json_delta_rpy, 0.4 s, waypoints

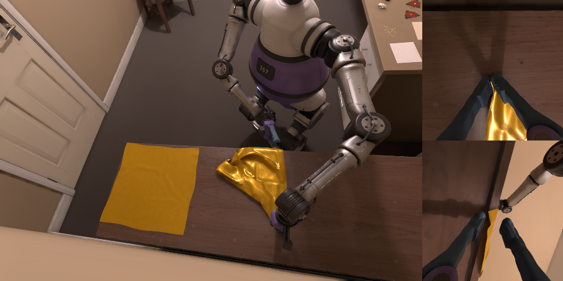R 370 289 771, 43 82 37, -28 -27 92, 27. L 608 552 822, 15 9 -98, 85 -52 8, 1. Camera 754 577 1688, -17 -47 -87, -79 60 -17

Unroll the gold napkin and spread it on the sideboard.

{"right": {"position": {"x": 9.3, "y": 15.5, "z": 8.0}, "rotation": {"roll": 0.0, "pitch": 0.3, "yaw": 0.0}, "grip": 0.21}, "left": {"position": {"x": 0.1, "y": -0.2, "z": -0.1}, "rotation": {"roll": -0.3, "pitch": 0.3, "yaw": 0.5}, "grip": 0.00}}
